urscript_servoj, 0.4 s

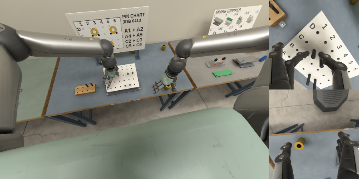R joints 108 57 -125 127 -68 -4 66, 402 -284 944, 0 0 -100, 0 100 0, 126, tips 0 -75 145, 23 74 147, 0 74 147, -23 74 147. L joints 98 14 -115 95 -66 -14 -53, 583 59 942, 33 6 -94, 69 -70 20, 24, tips 0 21 145, 23 -88 140, 0 -21 146, -23 -94 136. Torso joints 803. Base. Camera 120 -15 1511, 48 -9 -87, -20 -98 0
servoj([1.8798, 0.9952, -2.1895, 2.2129, -1.1852, -0.0750, 1.1518]) # right
rq_move(0) # right
set_thumb([0.000, -0.075, 0.145]) # right
set_index([0.023, 0.074, 0.147]) # right
set_middle([0.000, 0.074, 0.147]) # right
set_ring([-0.023, 0.074, 0.147]) # right
servoj([1.7110, 0.2434, -2.0156, 1.6667, -1.1532, -0.2475, -0.9228]) # left
rq_move(206) # left
set_thumb([0.000, 0.021, 0.145]) # left
set_index([0.023, -0.088, 0.140]) # left
set_middle([0.000, -0.021, 0.146]) # left
set_ring([-0.023, -0.094, 0.136]) # left
set_torso([0.803])
set_base([0.000, 0.000, 0.0000])

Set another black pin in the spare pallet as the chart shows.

servoj([1.7200, 0.2473, -2.0088, 1.6836, -1.1643, -0.2448, -0.9108]) # left
rq_move(198) # left
set_thumb([0.000, 0.024, 0.145]) # left
set_index([0.023, -0.102, 0.130]) # left
set_middle([0.000, -0.022, 0.146]) # left
set_ring([-0.023, -0.101, 0.130]) # left
set_base([0.000, 0.000, -0.0003])
